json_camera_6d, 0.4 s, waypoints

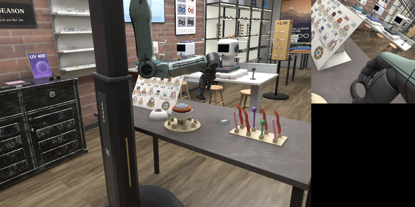R 274 -51 1379, -12 93 34, 20 -31 93, 49, tips 19 18 149, 31 85 150, 9 87 150, -14 51 67. Base. Camera 1314, -4 -96 -29
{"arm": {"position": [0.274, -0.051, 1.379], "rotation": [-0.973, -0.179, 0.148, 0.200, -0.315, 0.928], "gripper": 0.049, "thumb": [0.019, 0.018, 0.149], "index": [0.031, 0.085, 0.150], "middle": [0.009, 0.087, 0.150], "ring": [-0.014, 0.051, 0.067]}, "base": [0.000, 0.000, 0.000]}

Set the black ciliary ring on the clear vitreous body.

{"arm": {"position": [0.205, -0.039, 1.295], "rotation": [-0.867, -0.224, 0.445, 0.495, -0.282, 0.822], "gripper": 0.035, "thumb": [0.020, 0.032, 0.147], "index": [0.030, 0.079, 0.149], "middle": [0.008, 0.079, 0.148], "ring": [-0.014, 0.051, 0.067]}, "base": [0.000, 0.000, 0.001]}
